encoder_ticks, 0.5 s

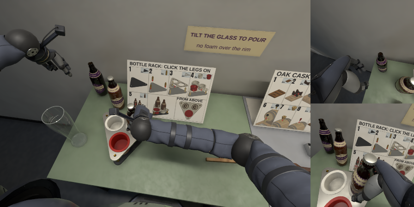R joints 45 4 -87 96 4 -79 111, 442 161 1004, 8 42 -90, 98 -17 0, 85, tips 15 -3 124, 21 97 126, 4 98 126, -13 94 122, -27 92 108. L joints 74 78 -79 104 58 -66 82, 543 451 1158, 9 -23 -97, -70 -70 10, 30, tips 15 -24 124, 24 -69 126, 6 -70 125, -10 -40 66, -21 -39 60. Torso joints 897. Base. Head 9 54. Camera 122 12 1599, 57 9 -81, 15 -99 0
2564,2091,1059,3145,2093,1145,3310,85,15,-3,124,21,97,126,4,98,126,-13,94,122,-27,92,108,2891,2941,1145,3229,2703,1295,2983,30,15,-24,124,24,-69,126,6,-70,125,-10,-40,66,-21,-39,60,897,0,0,2048,2148,2667

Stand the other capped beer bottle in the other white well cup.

2622,2159,1122,3321,2179,1021,3278,89,15,-6,125,21,102,125,4,100,126,-12,100,121,-28,100,105,2780,2881,1044,3341,2350,1416,3455,30,14,-24,124,24,-69,125,6,-69,125,-10,-40,66,-21,-39,59,897,0,0,2048,2148,2667
